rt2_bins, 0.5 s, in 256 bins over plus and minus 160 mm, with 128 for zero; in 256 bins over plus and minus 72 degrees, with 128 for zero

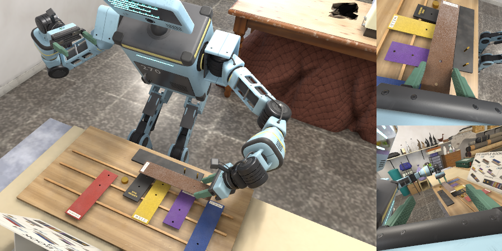R 381 -208 1080, 34 94 -7, 94 -34 -4, 110. L 586 379 831, -1 -67 -74, -100 2 -1, 57. Camera 1271 534 1723, -71 -23 -67, -38 92 8

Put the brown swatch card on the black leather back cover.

0 128 128 128 128 128 128 0 88 94 128 128 128 128 147
